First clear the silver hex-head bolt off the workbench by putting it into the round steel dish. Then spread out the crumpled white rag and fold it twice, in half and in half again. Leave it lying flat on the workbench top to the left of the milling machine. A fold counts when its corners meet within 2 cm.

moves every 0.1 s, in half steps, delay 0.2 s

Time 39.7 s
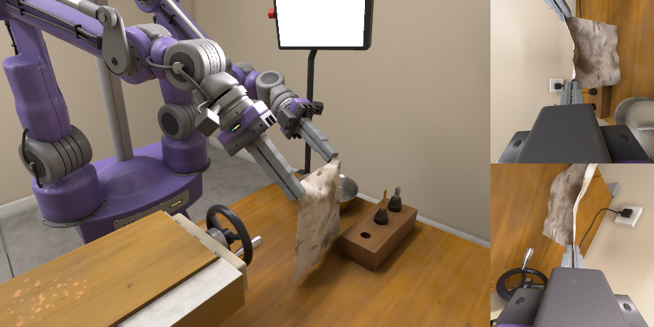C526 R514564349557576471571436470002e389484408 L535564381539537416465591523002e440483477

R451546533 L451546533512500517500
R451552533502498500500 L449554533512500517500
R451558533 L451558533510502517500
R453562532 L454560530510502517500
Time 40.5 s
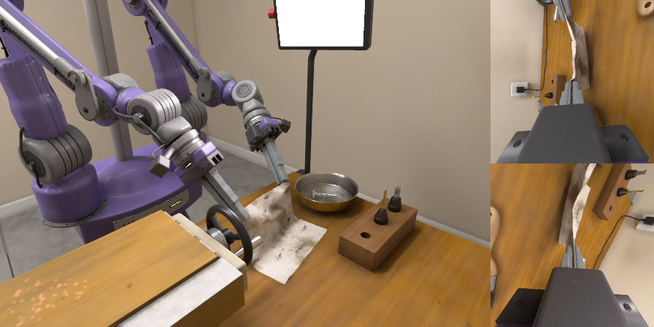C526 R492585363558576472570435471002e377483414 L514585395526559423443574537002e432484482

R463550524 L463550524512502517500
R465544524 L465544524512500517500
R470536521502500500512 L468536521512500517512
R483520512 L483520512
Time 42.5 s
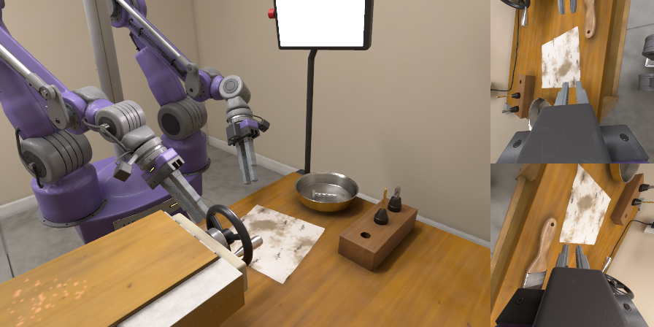C526 R473591375559576474570435471014e359486422 L497591410512573432430555546014e414490491

R577506480508522549500 L557508446523504531500
R579510480508522549516 L560512443523504531523
R575516481506522549500 L553518445521504530500
R566526481506522549500 L546528447521504530500
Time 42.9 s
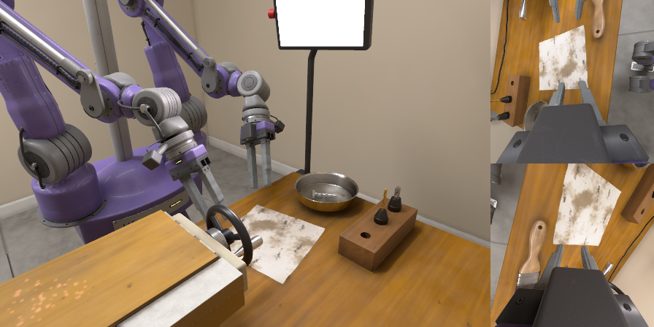C526 R483591372535589472580456460036e377483412 L504592402499581441424537553036e433484481

R548540481509522548500 L530538452521504530500
R527544484508520543500 L513540464520504528500
R508528492503512528500 L500524482512502517500
hold
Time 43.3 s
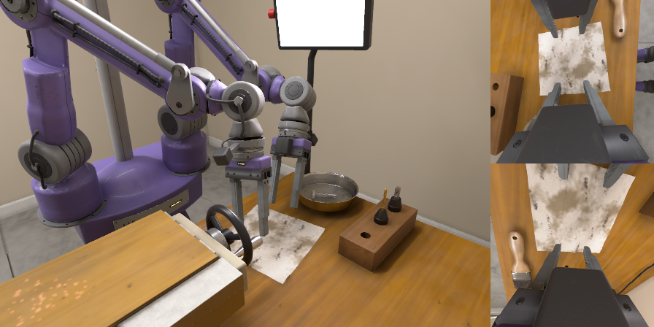C526 R498599368491596475582493443045e417493401 L515599390475587457420506560045e465486461

L498498501
hold
R502502499 L500502498
R499512496 L497510495
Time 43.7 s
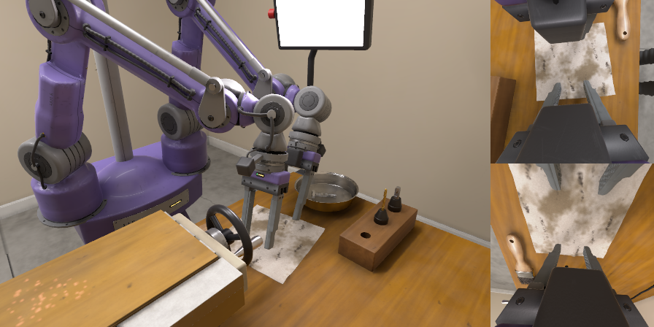C526 R498601367482595476580500440045e420494401 L514601388470587460420500560045e467487459

R495520495 L494518492
R495522495 L494518490
R499518496500500500489 L494516492500500500489
hold
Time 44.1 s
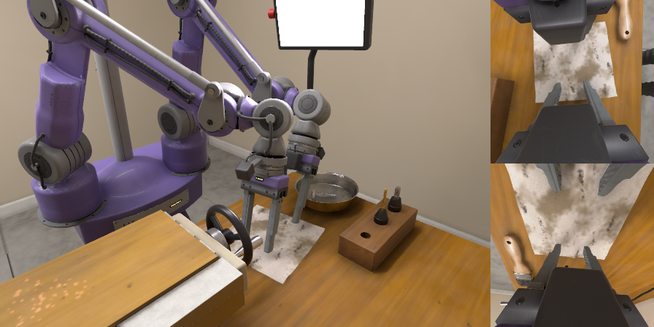C526 R498603367483596476580500440045e421495400 L514603387470587460420500560045e468487458

R500502500500500500490 L502502500500500500478
R501500502500500500490 L501502502
R501500502500500500490 L501502502500500500490
R501500502500500500490 L503500503500500500490
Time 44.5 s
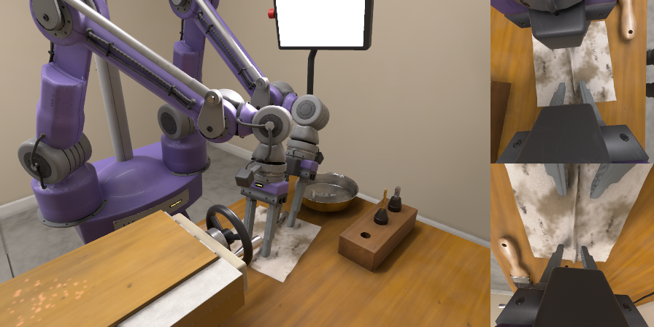C526 R498605366482596476580500440035e422495400 L513605387470587460420500560023e469488457

R501500502500500500490 L503500503500500500493
R503500503500500500490 L501500502500500500494
R501500502500500500490 L501500502500500500494
R500500500500500500492 L500500502500500500495
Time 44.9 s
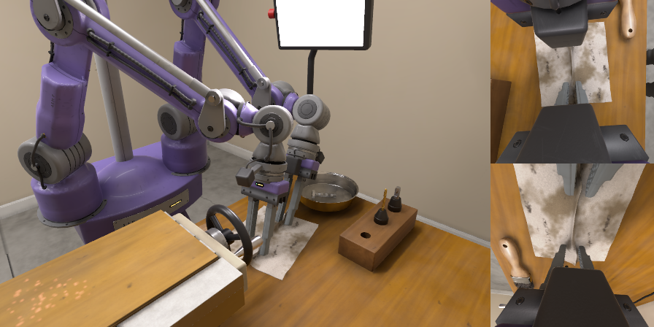C526 R498605367482596476580500440025e422495400 L514605387470587460420500560013e469488457

R500500500500500500492 L500500500
R500500500500500500492
R500500500502500500495
hold
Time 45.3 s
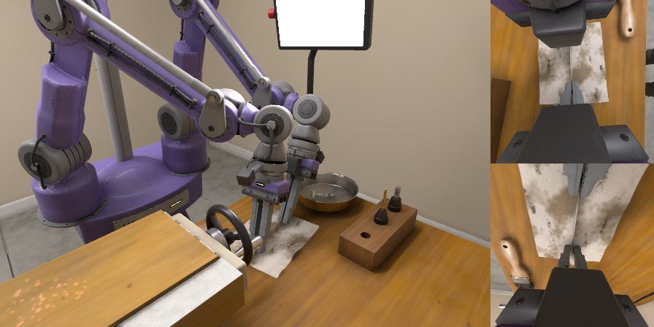C526 R498605367482596476580500440005e423496400 L514605387470587460420500560002e469488457

R500502500500500500500
hold
hold
R505470489491500487500 L504468491491500487500
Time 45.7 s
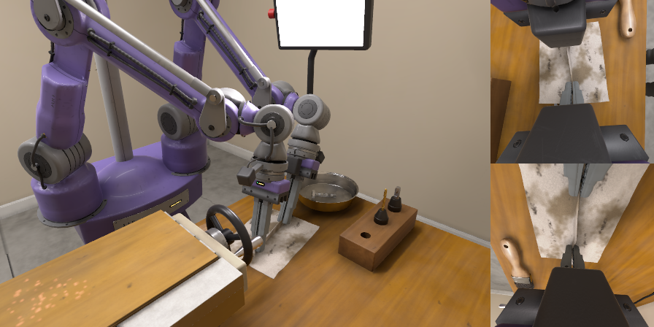C526 R499605367482596477580500440002e423496400 L514605387470587460420500560002e469488457

R512438478480500474500 L511438480482500475500
R522434477477500469500 L523434475477500469500
R538444472477500469500 L538444470475500469500
R550456465477500469500 L549456467477500469500
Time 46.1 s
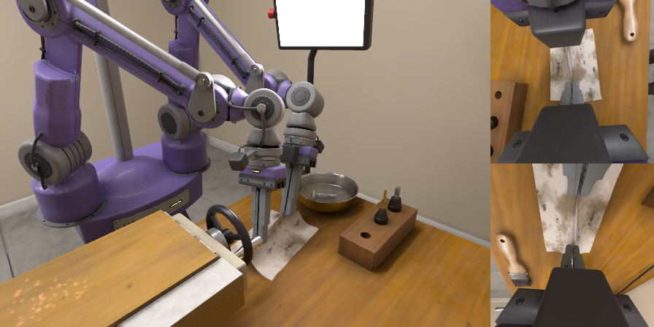C526 R500596364494594468579485441002e416492402 L516596385480586453421515560002e462485462

R550466463477500469500 L550466465477498469500
R545476468475498469500 L546476466475498469500
R540484473475498467500 L540484471475500469500
R530494481477500468500 L530494481477500469500
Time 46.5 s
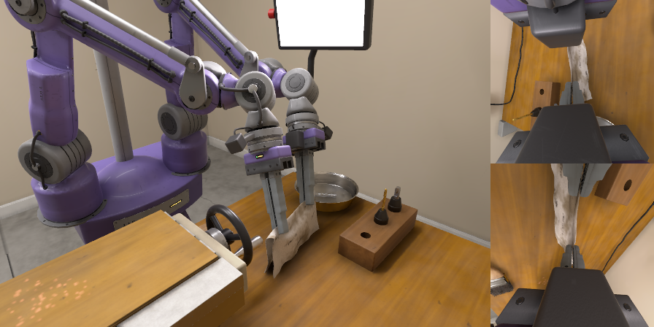C526 R511587357515586452572457446002e410489403 L526587377500578438428543554002e456484466

R517502490478500472500 L517504490478500472500
R495506503486500482500 L495506505486500482500
R475508517 L477508519
R465510526 L465510526
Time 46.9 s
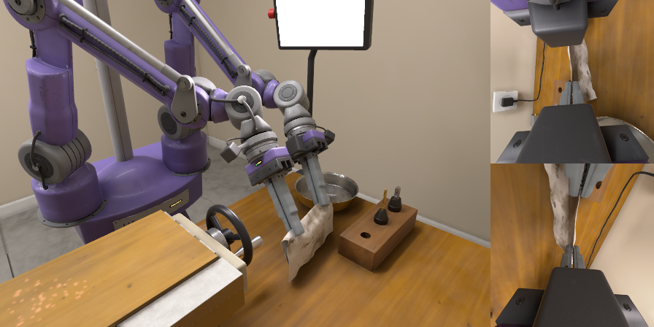C526 R516586354533572439560434455002e410489404 L531586374515565426440566545002e457484466

R460514529 L460512527
R459516531 L460516529
R459518531 L459518531
R460520529 L459520531
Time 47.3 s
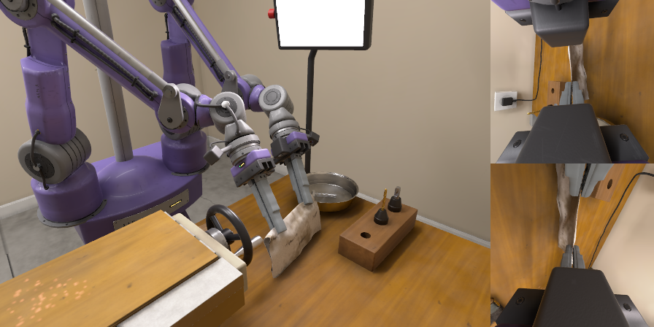C526 R507589360534571438559433456002e404487406 L522589380516564425441567544002e452483470

R462522528 L462524530
R465526526 L464526528
R467528527 L467528525
R467530525 L468528523
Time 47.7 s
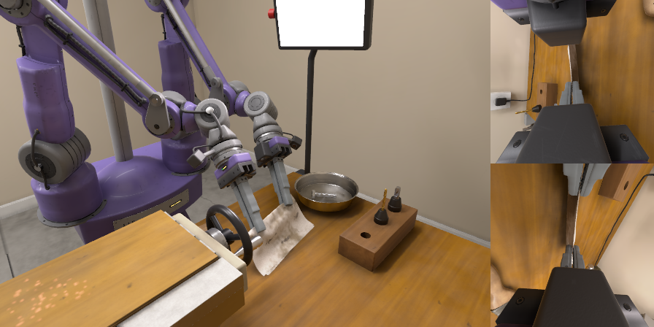C526 R499594366534571438559433456002e402486406 L514594387516564425441567544002e449483472

R470530521 L470530521
R475528518 L474530520
R482526516500500500513 L482524516502500500513
R490516508 L490514508
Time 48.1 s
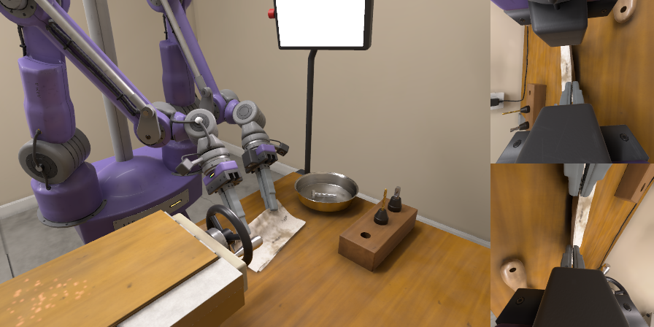C526 R492600371534571438559433456002e403486407 L508600391516564425440567544002e451483470

hold
L500502500
R498500501 L498502501
R487498509 L489498510
R477494517 L477494517
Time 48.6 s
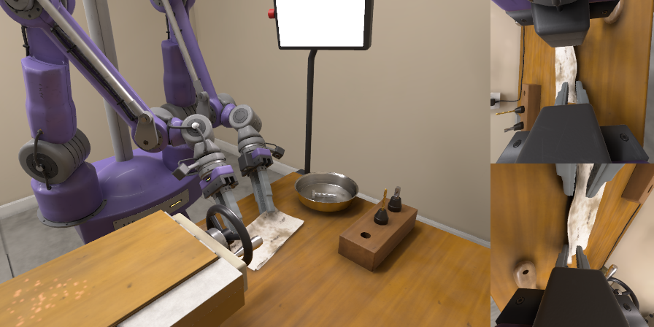C526 R491603372534571438559433456015e405487407 L506603393516565425440567545015e454483468

R472490520 L472490520
R472486520 L472486520
R479466518 L479468518
R485448513502502500506 L484446515500500500510
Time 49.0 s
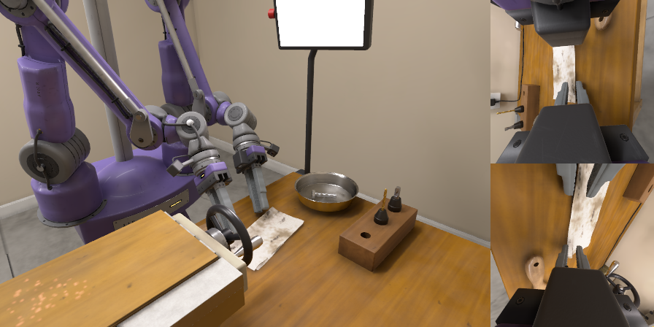C526 R486601376534571438559433456015e399485407 L501601396516565426440567545015e445483475

R494458509511516499500 L495442528501500502500
R510482502519534497512 L510450544506500508520
R525496498524542494500 L522458551507500512500
R530500497526544494507 L523466555507500512510
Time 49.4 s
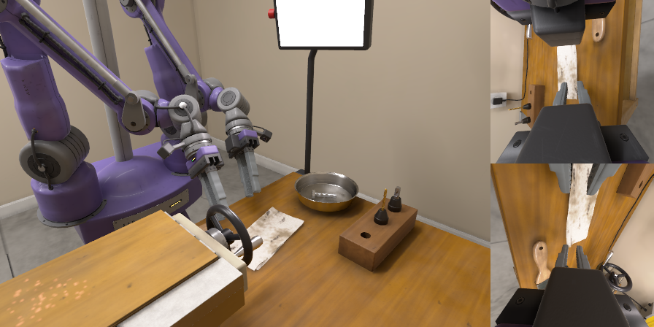C526 R483593379531573439557434450021e389484407 L498592401515566426440566546025e426486488

R527498498526544494500 L518474552507500512500
R529496501527544492506 L513482540509500513500
R533496502527544492500 L509490523
R533498500528544495506
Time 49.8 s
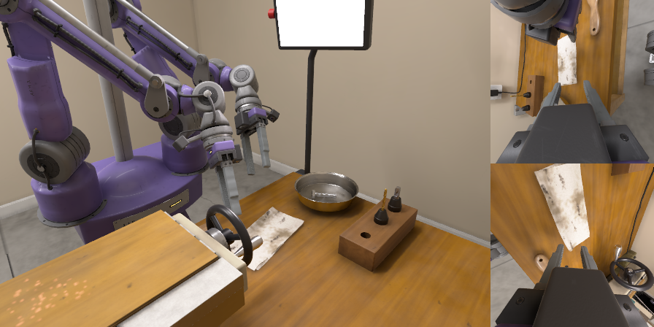C526 R488592378515583447533445423034e395485407 L502584413509571430434557550045e411490484

R531498499528544495500
R533500500526544494504
R533504500526544494500
R531508499527544492500
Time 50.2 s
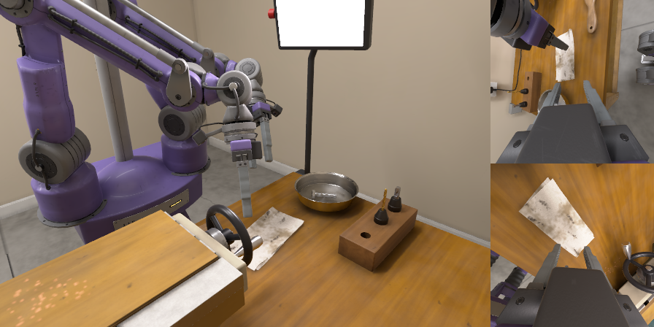C526 R496592378504593462501462407046e403486406 L504582415507573432432553551045e411491481

R523514499527544492500
R516518500526544494500
R513518499526544494500
R506518499526542494500
